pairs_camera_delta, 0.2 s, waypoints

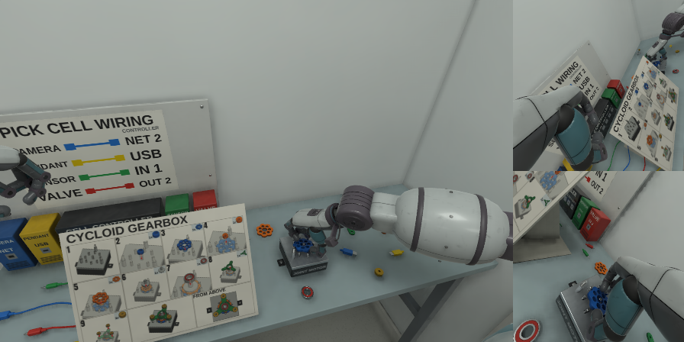R 150 230 784, 4 81 58, -69 -40 60, 24, tips 24 26 134, 25 88 135, 9 54 86. L -448 71 476, 0 83 55, -41 50 -76, 8, tips 24 -38 133, 26 -79 136, 9 -54 93. Base. Camera 1552, 0 -83 -56

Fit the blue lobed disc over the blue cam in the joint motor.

R: position x=+0 y=-2 z=-2 rotation rx=+0.5 ry=+0.0 rz=+0.0 grip=+4 thumb thumb_x=+0 thumb_y=-2 thumb_z=-1 index index_x=+0 index_y=+4 index_z=+0 middle middle_x=+0 middle_y=+0 middle_z=+7 | L: position x=+0 y=+0 z=+0 rotation rx=-0.2 ry=-0.3 rz=+0.1 thumb thumb_x=+0 thumb_y=+0 thumb_z=+0 index index_x=+0 index_y=+0 index_z=+0 middle middle_x=+0 middle_y=-1 middle_z=+0 | base forward=+0 left=-1 turn_left=+0.0
